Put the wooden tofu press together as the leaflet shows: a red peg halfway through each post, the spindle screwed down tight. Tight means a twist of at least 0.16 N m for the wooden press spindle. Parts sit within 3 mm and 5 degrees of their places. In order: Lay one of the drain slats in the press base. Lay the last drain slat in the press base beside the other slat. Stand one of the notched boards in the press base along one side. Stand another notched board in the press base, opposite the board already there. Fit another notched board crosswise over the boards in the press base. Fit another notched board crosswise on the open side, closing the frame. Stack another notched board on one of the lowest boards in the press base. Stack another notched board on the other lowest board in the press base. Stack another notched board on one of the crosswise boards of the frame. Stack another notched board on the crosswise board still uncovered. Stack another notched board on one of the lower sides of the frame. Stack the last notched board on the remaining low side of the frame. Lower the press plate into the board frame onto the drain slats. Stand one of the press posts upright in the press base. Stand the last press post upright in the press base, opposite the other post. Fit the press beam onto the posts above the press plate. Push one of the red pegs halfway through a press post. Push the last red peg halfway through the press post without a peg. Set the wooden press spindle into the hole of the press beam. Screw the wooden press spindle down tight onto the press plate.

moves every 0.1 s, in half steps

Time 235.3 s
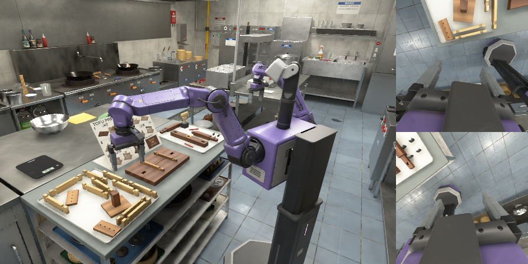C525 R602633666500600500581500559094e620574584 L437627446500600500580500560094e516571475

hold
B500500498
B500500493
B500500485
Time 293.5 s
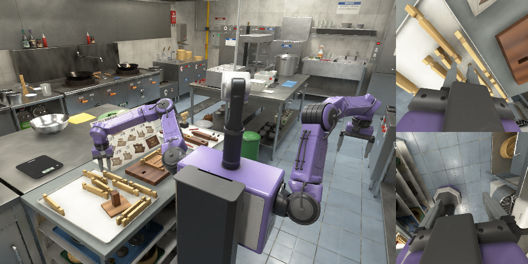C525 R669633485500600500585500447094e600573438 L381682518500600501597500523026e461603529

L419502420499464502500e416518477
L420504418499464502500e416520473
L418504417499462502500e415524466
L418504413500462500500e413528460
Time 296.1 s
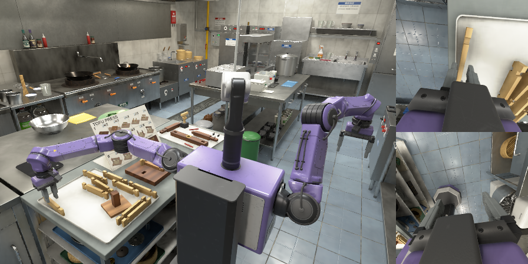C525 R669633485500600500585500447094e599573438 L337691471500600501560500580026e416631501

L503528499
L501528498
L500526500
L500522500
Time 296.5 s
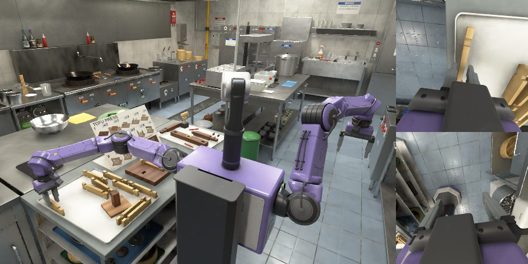C525 R669633485500600500585500447094e599573438 L337696471500600501560500580026e415632501

L500516500
L500510500
hold
hold
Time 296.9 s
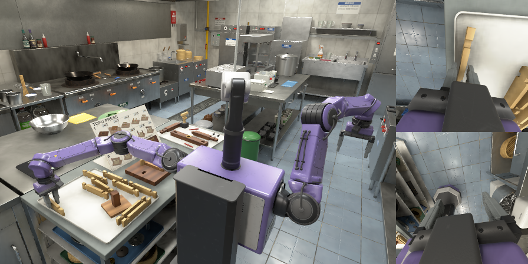C525 R669633485500600500585500447094e599573438 L337698471500600501560500580026e415632501

hold
L500500500500500500474
hold
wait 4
L500496500
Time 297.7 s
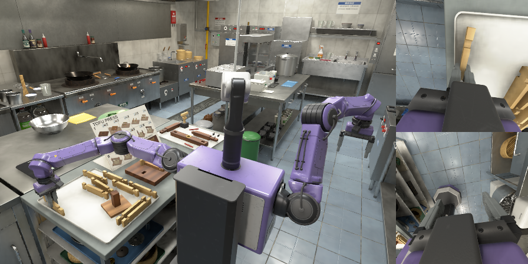C525 R669633485500600500585500447094e599573438 L337698471500600501560500580011e415632501

L500490500
L500478500
L501466498
L500454500e504498506
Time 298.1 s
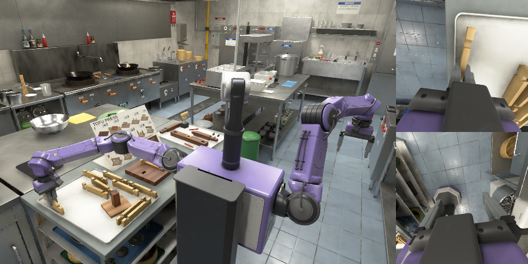C525 R669633485500600500585500447094e599573438 L337695471500600501560500580011e415632501

L503446503500502500500e505498509
L511444509500504500500e512488518
L523448517500508500500e520476530
L542458524500514500500e533460545
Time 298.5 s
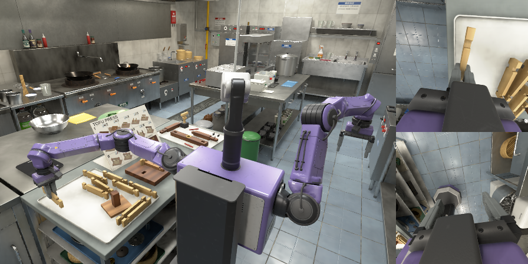C525 R669633485500600500585500447094e599573438 L338686473499600501562500578011e417630504

L559470534498520499500e547452557
L580482547498526499500e563448571
L594490555499530497500e580444573
L602496561499534497500
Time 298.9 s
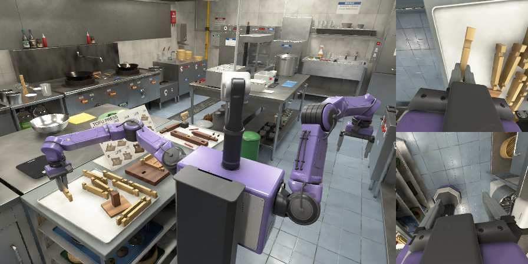C525 R669633485500600500585500447094e599573438 L351682480498600500573501569011e428621515

L607498561499536497500
L607496561499536497500
L606496563499536497500
L604496566501536498500e605480549
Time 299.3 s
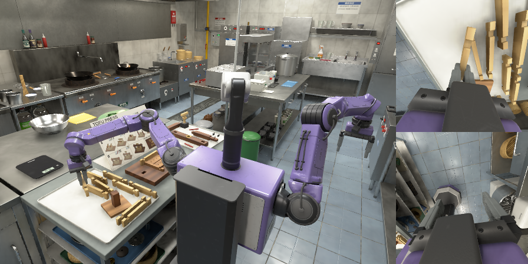C525 R669633485500600500585500447094e599574438 L367682490499600500584501554011e445614527

L604496568501536498500
L604498568501536498500
L604500568499536497500
L604496566498536499500e618492518
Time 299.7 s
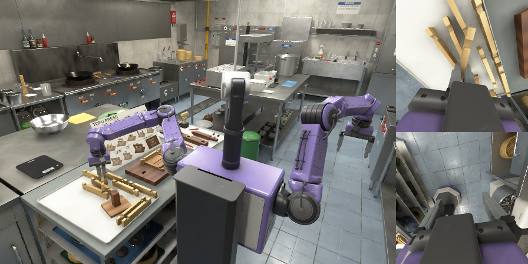C525 R669633485500600500585500447094e599573438 L387681503499600500595501532011e465611533

L602494566500536500500e620496510
L602494567501536498500e619498501
L601498569501536498500e615496490
L600500571501536498500e616496484
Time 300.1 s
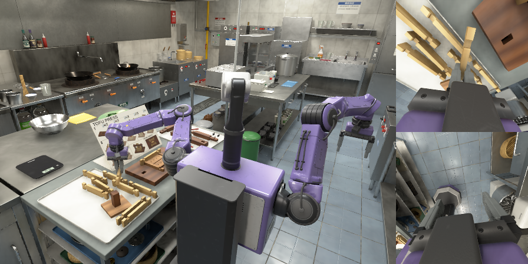C525 R669633485500600500585500447094e599574438 L405681515499600500599501510011e486611534

L600500571501536498500e613496474
L599498575501536498500e607498468
L597498578501534498500e601498463
L597498578500534500500e594498458
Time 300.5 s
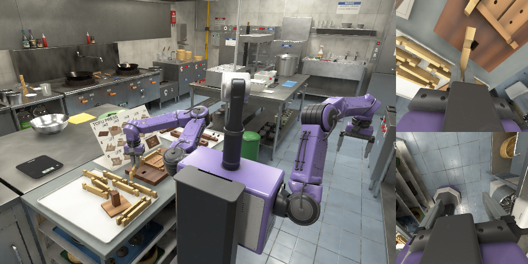C525 R669633485500600500585500447094e599574438 L423681528499600500599501489011e506611530

L598500577501536498500e587500454
L598500577501536498500e579500453
L595498578501536498500e567502455
L593498577501534498500e558500455
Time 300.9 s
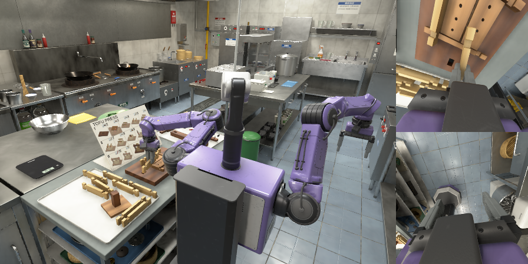C525 R669633485500600500585500447094e599573438 L440681541499600499595500468011e520611522

L590500573503534499500e550502458
L580504562503528499500e539504465
L565510552503524499500e531506474
L546518535501516498500
